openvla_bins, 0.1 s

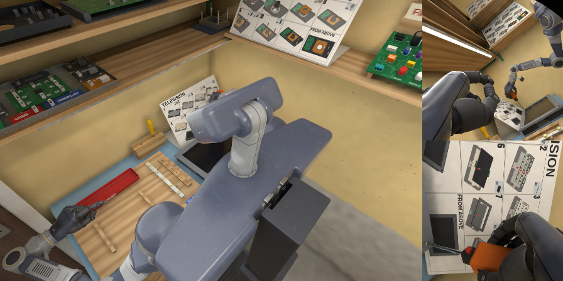R 47 -209 1342, 28 2 96, -95 -14 28, 36, tips 15 20 124, 20 71 125, 5 71 125, -13 70 121, -27 69 110. L -417 266 835, 57 -7 82, -37 87 33, 0, tips 33 -78 95, 28 -109 122, 5 -40 64, -10 -37 59, -22 -38 55. Base. Camera 1828, -1 -69 -72

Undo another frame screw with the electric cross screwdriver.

129 130 131 128 128 128 55 128 128 128 128 128 128 128 128 128 128 128 128 128 128 128 128 128 128 128 128 128 0 128 128 128 128 128 128 128 128 128 128 128 128 128 128 128 128 128 128
